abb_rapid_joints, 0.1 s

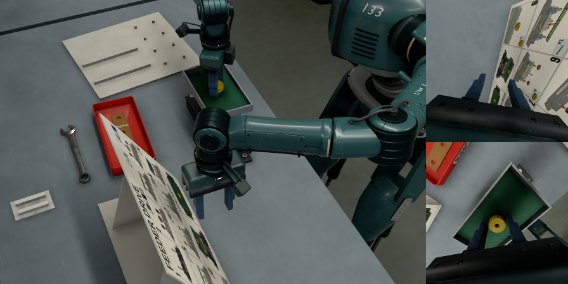R joints 99 41 -97 115 -83 86 114, 396 -133 142, -1 1 -100, -65 -76 0, 42. L joints 98 32 -98 67 -82 89 -60, 578 222 158, 0 -1 -100, 100 -8 0, 50. Torso joints 405. Base. Camera 933 973 1128, -31 -65 -69, -90 44 -2
T_ROB_R: MoveAbsJ [99.3,40.8,-96.9,115.0,-83.3,86.1,114.2], vmax, fine, tool0;
T_ROB_R: g_MoveTo 42.0;
T_ROB_L: MoveAbsJ [98.3,32.2,-98.2,67.4,-81.8,89.1,-59.7], vmax, fine, tool0;
T_ROB_L: g_MoveTo 49.7;
Set_torso [405.3];
Set_base [0.0,0.0,0.0];

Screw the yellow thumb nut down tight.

T_ROB_R: MoveAbsJ [98.9,40.8,-96.5,115.1,-83.5,86.4,84.3], vmax, fine, tool0;
Set_base [0.2,0.0,0.0];
